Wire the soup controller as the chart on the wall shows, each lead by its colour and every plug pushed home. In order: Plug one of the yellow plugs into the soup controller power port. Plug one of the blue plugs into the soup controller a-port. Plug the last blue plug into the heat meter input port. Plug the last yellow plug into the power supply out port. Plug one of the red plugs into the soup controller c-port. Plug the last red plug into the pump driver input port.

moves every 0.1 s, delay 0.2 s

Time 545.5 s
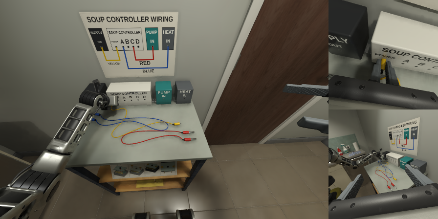C545 R572540298410514542542497591110e605586229 L427604373496567574600500506013e414588265

hold
hold
L501499497499500500517
hold
hold
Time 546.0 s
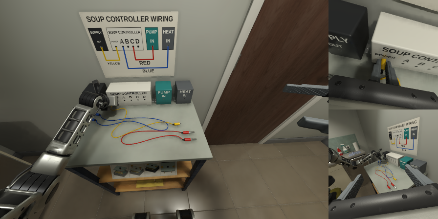C545 R572540298410514542542497591110e605586229 L427604373496566575600500506013e414589264

L500501499500500500500
L500498497
L500493491
L498490488500497500500e485495495
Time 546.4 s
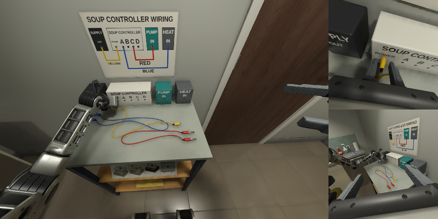C545 R572540298410514542542497591110e605586229 L427604372496567574600500506030e414589264

L496491488500491500500e470482499
L494493489500487500500e460467506
L492497490499484500500e461459512
L490499490499482499500e470459516
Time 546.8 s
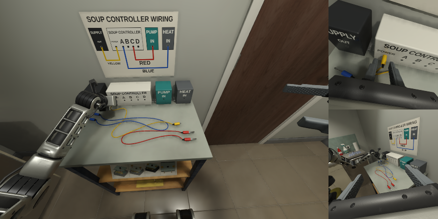C545 R572540298410514542542497591110e605586229 L427601368491566574599500512030e407586263

L489499491500481499500e482466516
L489499491499481499500e492475515
L490499491499481499500e499483514
L491499490500481500500e503489512
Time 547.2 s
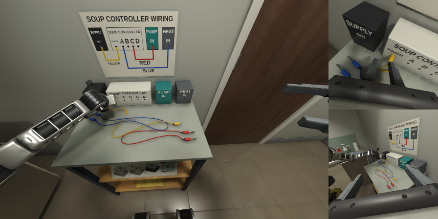C545 R572540298410514542542497591110e605586229 L423599364473567569593500537030e394569268

L492499490500482500500e505493511
L492500491499482500500e507496511
L492502493499482500500e510498512
L493504495500482500500e512500512
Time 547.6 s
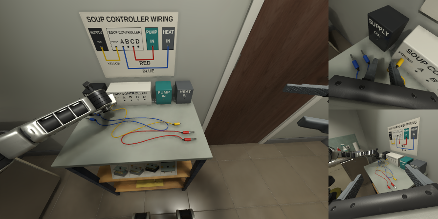C545 R572540298410514542542497591110e605586229 L418599360455567559579499561030e395564274

L494506496500482499500e513500513
L494508497499481499500e514498514
L494509497499481500500e514495515
L494509498500482500500e514494515
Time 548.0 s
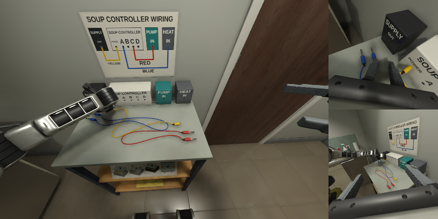C545 R572540298410514542542497591110e605586229 L415601357441568545560499580030e399564279

L494509498500482500500e514494514
L495508498499483500500e514494512
L496507497499485500500e513493512
L497505498500489500500e509495508
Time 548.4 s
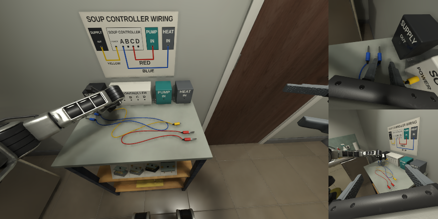C545 R572540298410514542542497591110e605586229 L412605356432568526536500593030e405561285

hold
L500501500500499499500
hold
L500500500
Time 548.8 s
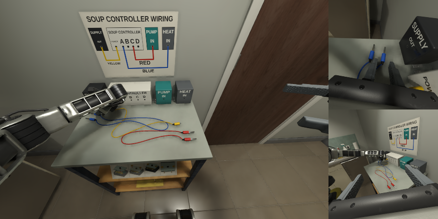C545 R572540298410514542542497591110e605586229 L411607355428568515520500598030e410559289

L497503501
L492508502e498496501
L488512503e497493502
L486512503e497493502
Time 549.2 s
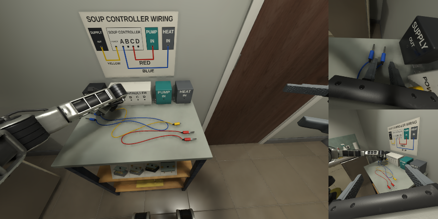C545 R572540298410514542542497591110e605586229 L411607356429569515520500598030e409559289

L488511502e497494501
L491508502e498495501
L494505502e499497501
L496503501e500497502
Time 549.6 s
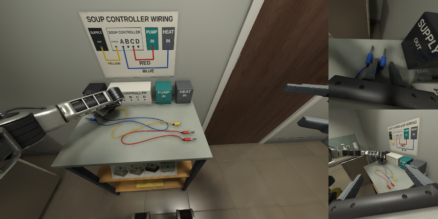C545 R572540298410514542542497591110e605586229 L406612357429568515520500598030e408557289

L498502500e500497502
hold
hold
hold
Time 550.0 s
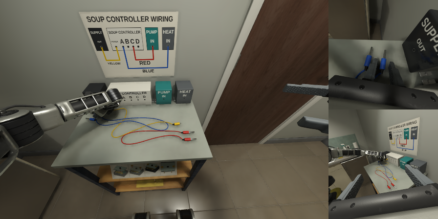C545 R572540298410514542542497591110e605586229 L404614357429569515520500598030e408555290

L500500500500500500470
hold
hold
hold
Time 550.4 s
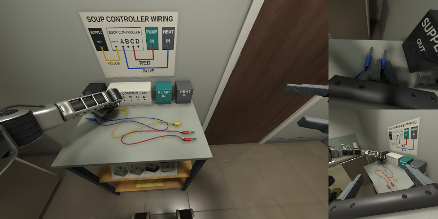C545 R572540298410514542542497591110e605586229 L404614357429569515520500598013e408555290

L501496499
L502489498e497489503
L505481498501504500500e490483500
L509476497501510499500
L512475496501514498500
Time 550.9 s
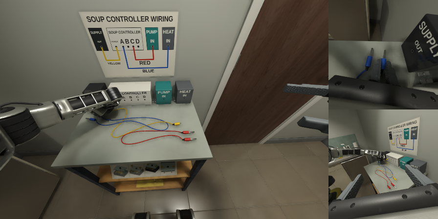C545 R572540298410514542542497591110e605586229 L404611357429568515521500598013e407553290

L512476497502514498500
L509483498501510498500
L504493499
hold
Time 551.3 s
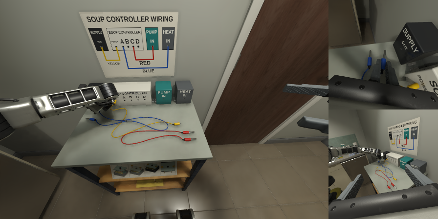C545 R572540298410514542542497591110e605586229 L409601355435570530539496592013e399547286

L500500500
hold
L504500501501503500500
L510500502501508499500
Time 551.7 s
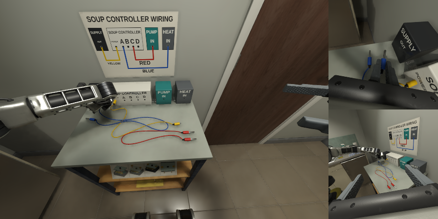C545 R572540298410514542542497591110e605586229 L410600355436570531541497591013e398546285

L515501502502513498500
L518501502502516498500
L520501502502517498500
L521501502502517497500
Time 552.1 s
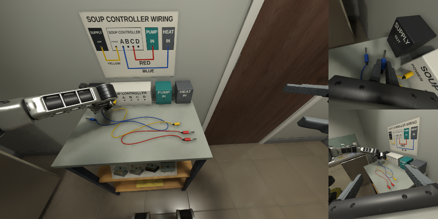C545 R572540298410514542542497591110e605586229 L414600356442570541553494585013e396546284

L521501502502517497500
L521501502502517497500
L521501502503517498500
L522501501503517497500
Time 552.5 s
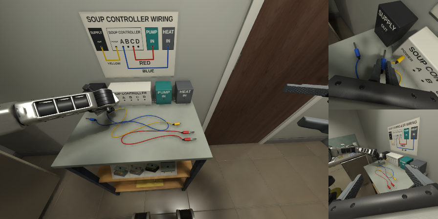C545 R572540298410514542542497591110e605586229 L424600357457571556572489568013e393546281

L522501501502517497500
L521501501502517498500e494496495
L520501502502518498500
L518502504502518497500
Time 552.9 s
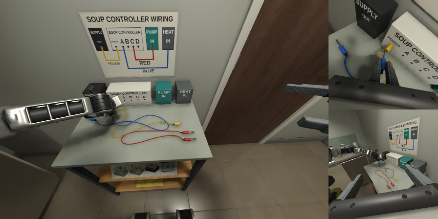C545 R572540298410514542542497591110e605586229 L433601357476570567587484547013e390546278

L515504507502517497500
L509506511502517497500
L505507512502516498500
L503507512503514498500
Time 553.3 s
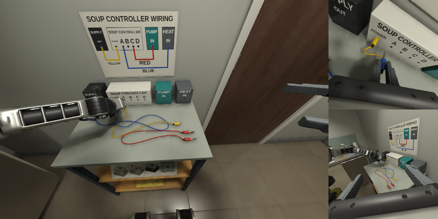C545 R572540298410514542542497591110e605586229 L440602360497568573595480523013e388545276

L502504509502510498500
L500502504501505499500
L500500501
hold
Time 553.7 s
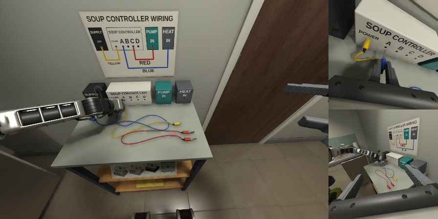C545 R572540298410514542542497591110e605586229 L441604364512566574597477505013e387545274

hold
L500500503
L500500506
L500500507500501500500
L500500507e503495505
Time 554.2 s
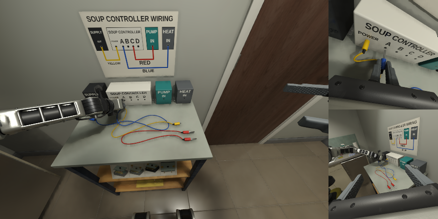C545 R572540298410514542542497591110e605586229 L441604365512566574597477505013e387545274

L499500509
L500500511
L499500513
L499499514
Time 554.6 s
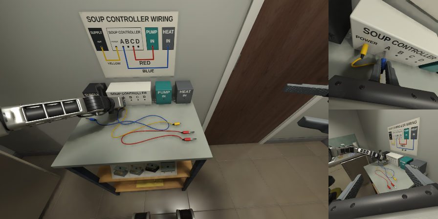C545 R572540298410514542542497591110e605586229 L441604369513566574597477504013e388544277

L499500514
L499499514
L499499515
L499500513
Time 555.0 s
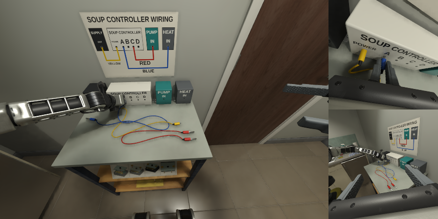C544 R572540298410514542542497591110e605586230 L441605373513566574597477504013e391544280

hold
hold
L500499503
L500499498
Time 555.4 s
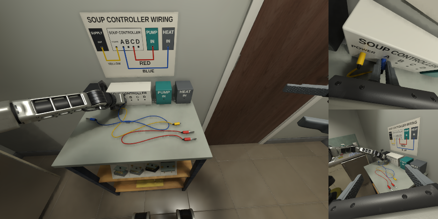C544 R572540298410514542542497591110e605586230 L441605375513567573597477504013e392544281

L500499497
hold
L501499498500500500500
hold
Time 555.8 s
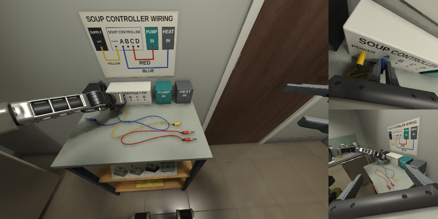C545 R572540298410514542542497591110e605586229 L440604374513566574597477504013e391544280

hold
L500499497500500500517
hold
hold
hold
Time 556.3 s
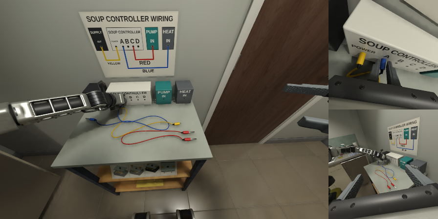C545 R572540298410514542542497591110e605586229 L441604374512566574597477504030e391544280

hold
L499496494
L497491488500499500500
L492490485499494501500
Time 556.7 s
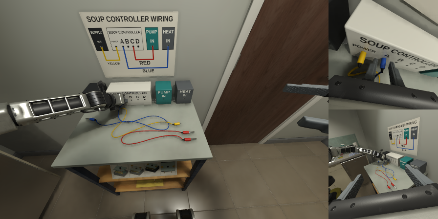C545 R572540298410514542542497591110e605586229 L440604373512566574597477504030e391544279

L488493485498488501500e494495494
L485496486498484502500
L484498487498482502500
L483499487497482502500
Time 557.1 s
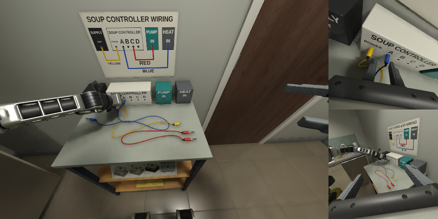C545 R572540298410514542542497591110e605586229 L437601367503567574596478516030e388543276

L483500487497482503500
L483500487497481503500
L484499486497481503500
L483499486497482502500
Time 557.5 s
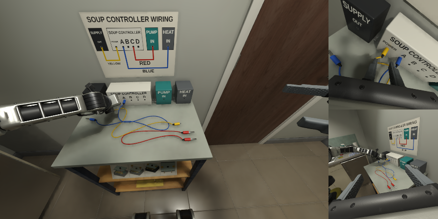C545 R572540298410514542542497591110e605586229 L429600361481570569589483542030e388544276

L483499486497482502500e505499506
L484499486497481503500e505497507
L484499486498481503500
L484499486497481503500
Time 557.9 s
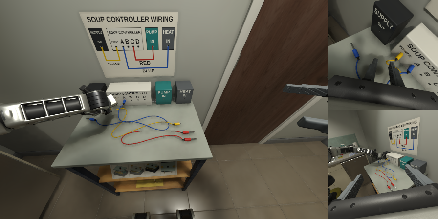C545 R572540298410514542542497591110e605586229 L422600355461571558575488566030e389544278

L484500486497482502500
L486503488497482502500
L486507490497481503500
L489511494497481503500
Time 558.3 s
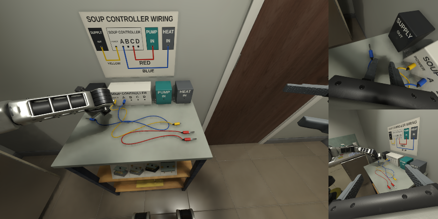C545 R572540298410514542542497591110e605586229 L415599349444572542554493584030e392544280

L490513497498482503500
L492513498498484502500e515503512
L493512498498486502500e514498512
L496506499499492501500e508497507
